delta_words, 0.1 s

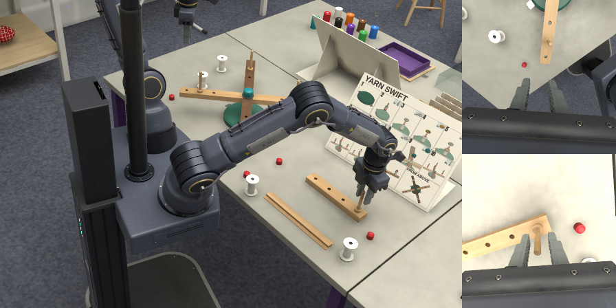R 488 1173 1169, 0 100 0, 43 0 -90, 28. L -86 947 1677, 0 100 0, -6 0 -100, 28. Base. Camera 1260, 5 66 75, 100 -7 0

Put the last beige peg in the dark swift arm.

R right 1 down 25 tipaway 0 B500500500
